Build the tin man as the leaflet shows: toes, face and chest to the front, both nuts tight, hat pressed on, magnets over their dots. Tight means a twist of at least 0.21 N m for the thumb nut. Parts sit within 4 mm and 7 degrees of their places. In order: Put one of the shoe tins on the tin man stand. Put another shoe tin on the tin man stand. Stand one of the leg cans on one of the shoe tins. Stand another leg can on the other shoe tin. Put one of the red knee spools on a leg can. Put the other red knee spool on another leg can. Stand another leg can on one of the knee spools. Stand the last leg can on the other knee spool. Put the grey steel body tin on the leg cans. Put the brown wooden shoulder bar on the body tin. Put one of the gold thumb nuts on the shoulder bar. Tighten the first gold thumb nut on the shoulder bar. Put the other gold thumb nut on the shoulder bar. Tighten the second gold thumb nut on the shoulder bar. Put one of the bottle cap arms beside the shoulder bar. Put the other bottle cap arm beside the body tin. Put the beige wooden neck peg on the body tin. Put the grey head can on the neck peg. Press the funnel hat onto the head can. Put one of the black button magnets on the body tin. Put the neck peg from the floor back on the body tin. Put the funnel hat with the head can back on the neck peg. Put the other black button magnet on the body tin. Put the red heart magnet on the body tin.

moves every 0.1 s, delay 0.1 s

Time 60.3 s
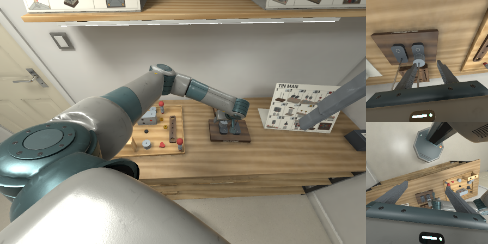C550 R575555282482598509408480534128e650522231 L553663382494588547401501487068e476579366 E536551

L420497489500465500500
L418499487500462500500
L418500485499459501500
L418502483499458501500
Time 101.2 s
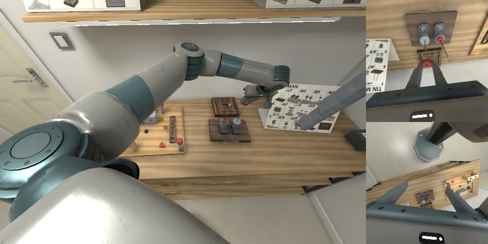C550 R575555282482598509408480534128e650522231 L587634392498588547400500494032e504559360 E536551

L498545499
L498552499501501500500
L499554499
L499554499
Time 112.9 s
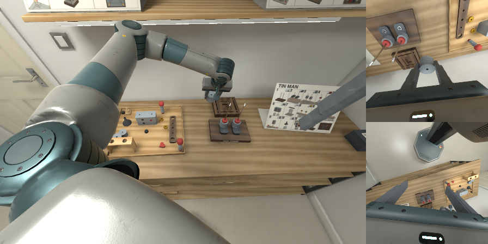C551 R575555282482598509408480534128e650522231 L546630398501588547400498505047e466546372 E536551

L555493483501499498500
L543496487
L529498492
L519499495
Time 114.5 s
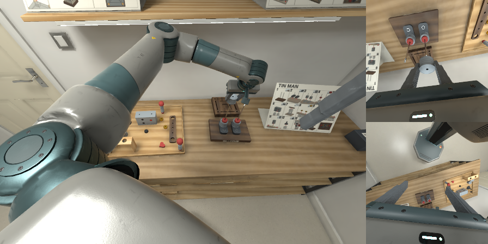C550 R575555282482598509408480534128e650522231 L567628392502588547400500504047e483547369 E536551

L499499499
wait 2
L499503498
L499506498
L499509498
L499508499
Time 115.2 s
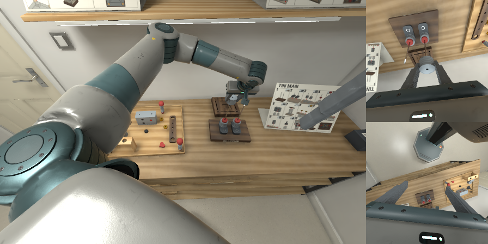C550 R575555282482598509408480534128e650522231 L567630392502588547400500504047e483548369 E536551

L499506499
hold
hold
hold
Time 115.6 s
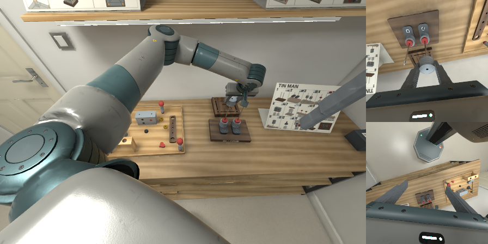C550 R575555282482598509408480534128e650522231 L567632392502588548400500504047e484549369 E536551

hold
L499508499
L499518499
L498532499
L498541499
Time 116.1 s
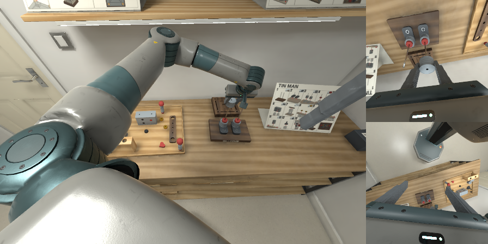C550 R575555282482598509408480534128e650522231 L567636392502588547400500504047e484552368 E536551

L498547498500500500500
L499550498
L499550498
L499547499
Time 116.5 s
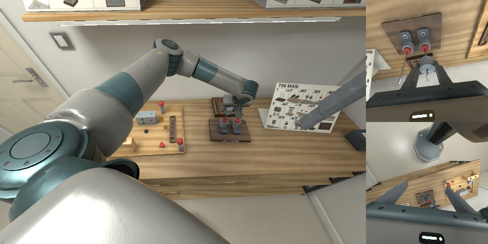C550 R575555282482598509408480534128e650521231 L567652392501588547400500503047e486561367 E536551

L499539499
L499531500
L499521499
L499514499
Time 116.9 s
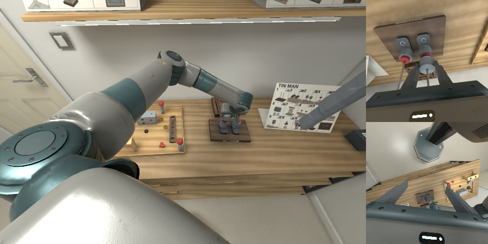C550 R575555282482598509408480534128e650521231 L567664392502588547400500503047e488568365 E536551

L499508499
hold
hold
hold
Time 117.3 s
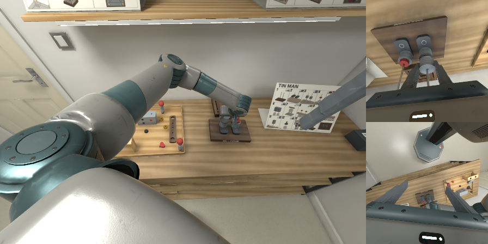C550 R575555282482598509408480534128e650521231 L567666392502588547400500504047e488570365 E536551

hold
L499499499500500500514
L499499499500500500513
hold
hold
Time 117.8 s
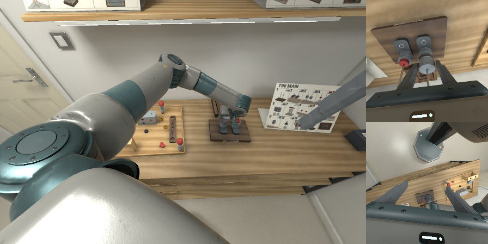C550 R575555282482598509408480534128e650522231 L567666392502588547400500504060e488570365 E536551

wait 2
L500497489
L499495478
L496493466
L490493461500499500507
L476495466500494500500
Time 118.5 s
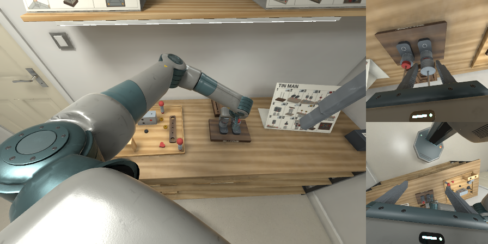C550 R575555282482598509408480534128e650521231 L567665385502588547400500504060e488569365 E536551

L462497475500488500500
L445501486500481500500
L433503493500476500500
L426505497500472501500
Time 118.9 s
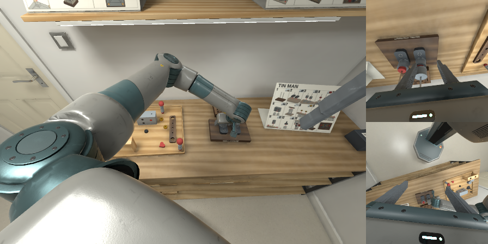C550 R575555282482598509408480534128e650522231 L555664377496588547400501490067e480570367 E536551

L424505498500470501500
L423505498499467501500
L422504498500466500500
L422503497500464500500
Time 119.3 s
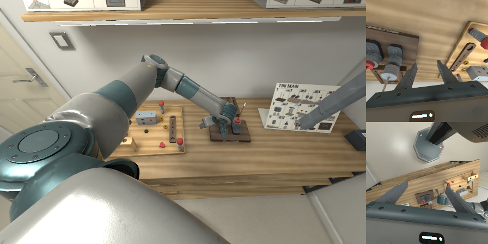C550 R575555282482598509408480534128e650522231 L531666377480588543409500458067e466573369 E536551

L422503496500463501500
L423501496500461501500e454501500
L424501496500460501500
L424500496500460501500
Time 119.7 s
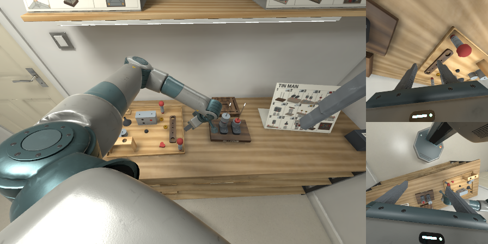C550 R575555282482598509408480534128e650522231 L506667376465588531434500425067e450574369 E536551

L425500496500460500500
L425500496500460500500
L424499495500460500500
L426498495500460501500
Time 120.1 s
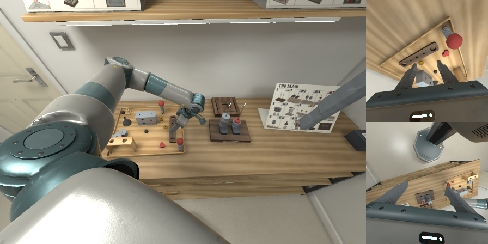C550 R575555282482598509408480534128e650522231 L482668375455588513473500404067e431573366 E536551

L427497495500460501500
L429497495500461501500
L429496495500462500500
L429495495500463500500
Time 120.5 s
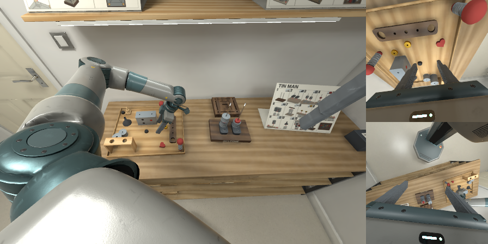C550 R575555282482598509408480534128e650522231 L458668374453588492517500402067e413570360 E536551

L429494496500464500500
L430493496500466500500
L430493497500468500500
L431496498500470500500
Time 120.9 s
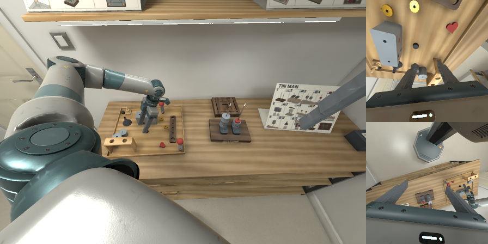C550 R575555282482598509408480534128e651522231 L435666373460588474554500416067e395564352 E536551

L432502500500472500500
L438514503500478500500
L446524506501484501500
L461529507501491501500e502505501
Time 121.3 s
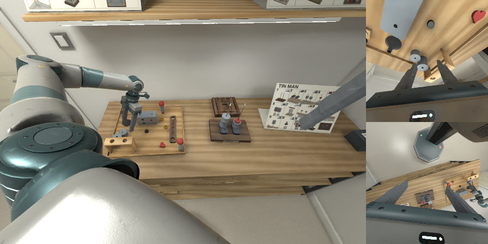C550 R576555282482598509408480534128e651522231 L414668373470588463577499436067e386561345 E536551

L474528507
L485522506
L492515504
hold
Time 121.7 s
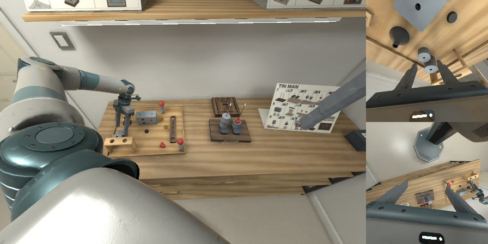C551 R576555282482598509408480534128e651522231 L405677376472588462580500440067e388564346 E536551

L498503500
hold
hold
hold
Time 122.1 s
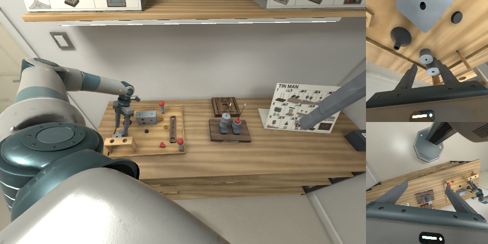C550 R576555282482598509408480534128e651522231 L405679376471588462580500440067e388564346 E536551

hold
hold
L501498498
hold
L501498498
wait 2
L500508499
L500517498
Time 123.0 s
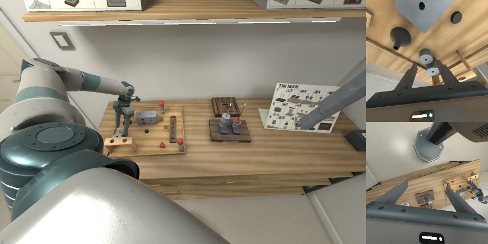C550 R576555282482598509408480534128e651522231 L405679376471588462580500440067e388564346 E536551

L499524498
L499525498
L499521499
L500515499
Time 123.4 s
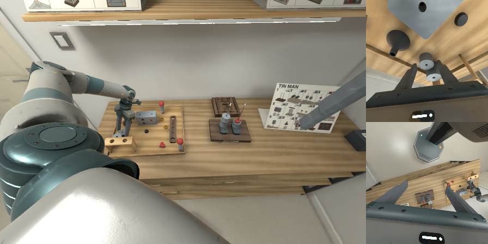C551 R576555282482598509408480534128e651522231 L405687376471588462580500440067e392568348 E536551

L500508499
hold
hold
hold
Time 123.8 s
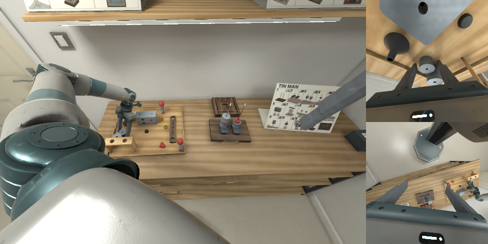C550 R576555282482598509408480534128e651522231 L404689376471588462580500440067e393570349 E536551

L500499499500500500473
hold
hold
hold
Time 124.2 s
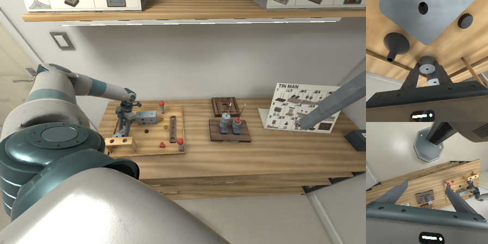C550 R576555282482598509408480534128e651522231 L404689376471588462580500440048e393570349 E536551

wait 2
L505489499500500500490
L510478500
L517467506
L524460511
L534457517500503500500
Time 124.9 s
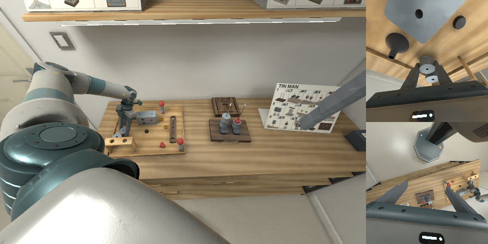C550 R576555282482598509408480534128e651522231 L408683377471588462580500440048e392567348 E536551

L545457519500507500500
L553460516500512500500
L559463511500517500500
L562465507500522500500
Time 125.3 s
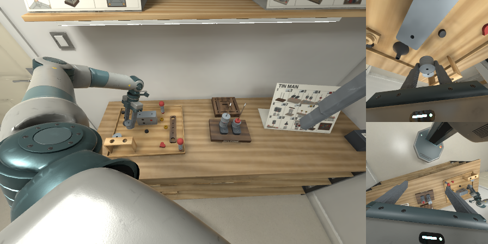C550 R576555282482598509408480534128e651522231 L422670383469588465575500434048e396565352 E536551

L563467504500525500500
L565467503499527500500e539497523
L565467503499528501500
L565467503500530501500
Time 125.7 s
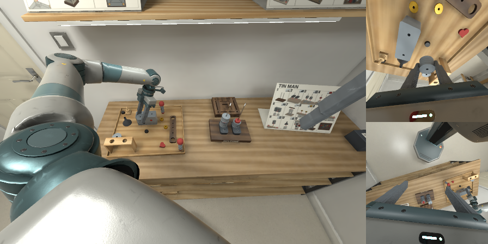C550 R576555282482598509408480534128e651522231 L442660385460588475554500416048e407564359 E536551

L566467504500532500500
L565468504500533500500
L566468504500534500500
L567468504500534500500
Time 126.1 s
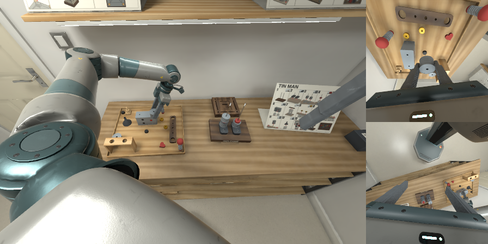C551 R575555282482598509408480534128e650522231 L463650387454588490521500402048e420562365 E536551

L569469504500535500500
L570471504500536500500
L571473505500537500500
L572476504500537500500e556487510
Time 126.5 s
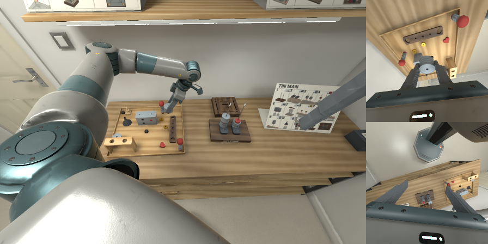C551 R575555282482598509408480534128e650522231 L485640389454588508482500402048e437560370 E536551

L573477504500537500500
L574479502501537500500
L575480501501536500500
L575482501501536499500
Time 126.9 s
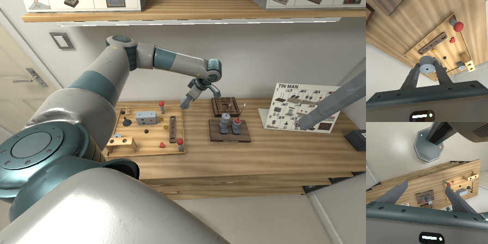C550 R575555282482598509408480534128e650522231 L509634390460588526444500417048e454556372 E536551

L576483500500535499500
L577485500500535499500
L578487499500534500500
L578490498500532500500
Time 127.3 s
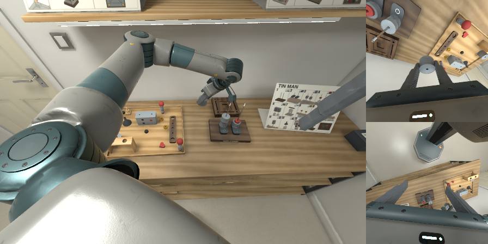C550 R575555282482598509408480534128e650522231 L534629391474588539416500445048e469552371 E536551

L578491498500531499500
L577493498500529499500
L576494497501527499500
L574496497501524499500
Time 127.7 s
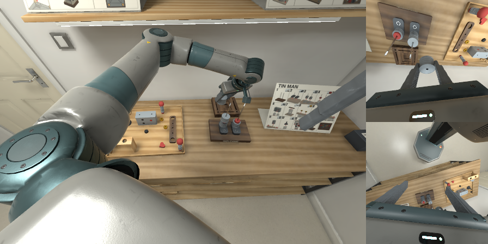C550 R575555282482598509408480534128e650522231 L559626390488588545403499476048e485551368 E536551

L571498497501521499500
L560502499500517499500
L546504501500512499500
L530506503500507499500
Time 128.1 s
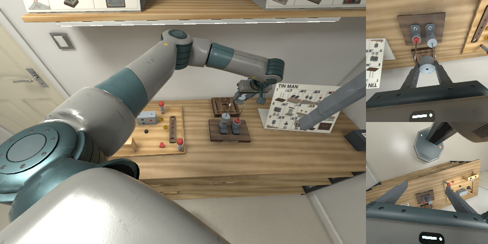C550 R575555282482598509408480534128e650522231 L581626390498588547400499499048e498551363 E536551

L517506503
L508504502
hold
hold
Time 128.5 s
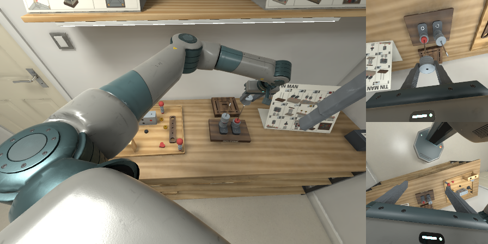C550 R575555282482598509408480534128e650522231 L587628391501588547400499503048e502552361 E536551

L499499500500500499500
hold
hold
L499499499
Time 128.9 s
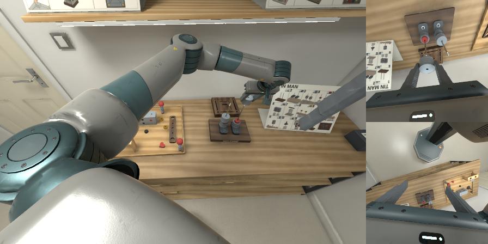C550 R575555282482598509408480534128e650522231 L587628391502588547400500503048e502553362 E536551

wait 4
L497499500
hold
hold
hold
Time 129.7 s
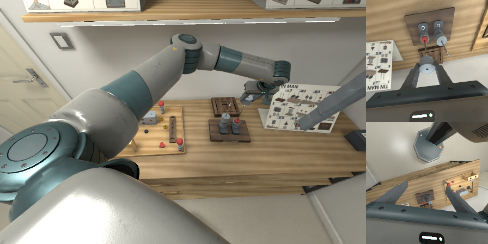C550 R575555282482598509408480534128e650522231 L587628391502588547400500503048e502553362 E536551

hold
L498503500
L497507501
L497510501
L498509501
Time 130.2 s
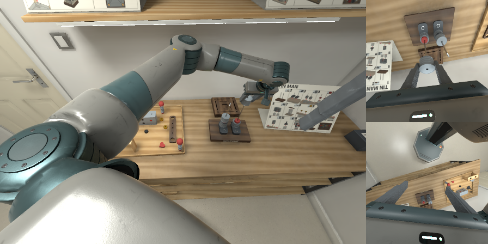C550 R575555282482598509408480534128e650522231 L587630392502588547400500503048e501554362 E536551

hold
L498503500
hold
hold
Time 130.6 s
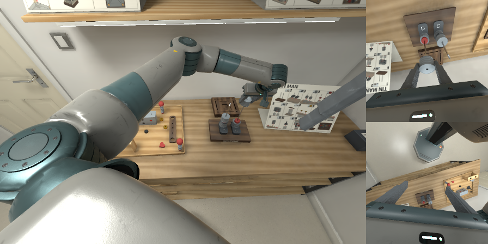C550 R575555282482598509408480534128e650522231 L587632392502588547400500503048e501555362 E536551

hold
L498509500
L497519500
L497533500
L497541500
